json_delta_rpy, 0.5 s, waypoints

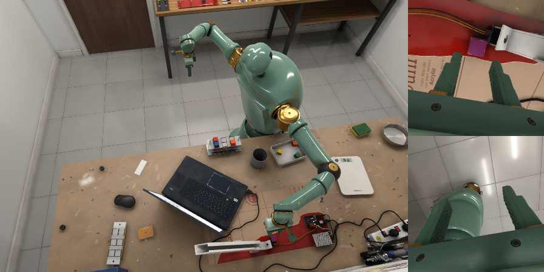R 399 -389 911, 0 0 -100, -29 -96 0, 68. L 444 651 829, 6 20 -98, 97 -26 0, 38. Base. Camera 838 717 2036, -23 -47 -85, -90 44 0

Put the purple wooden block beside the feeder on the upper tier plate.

{"right": {"position": {"x": 0.2, "y": 0.1, "z": -0.2}}, "left": {"position": {"x": 2.8, "y": 9.4, "z": -42.2}, "rotation": {"roll": 0.0, "pitch": 0.1, "yaw": 0.5}}, "base": {"forward": -0.1, "left": 0.0, "turn_left": 0.0}}
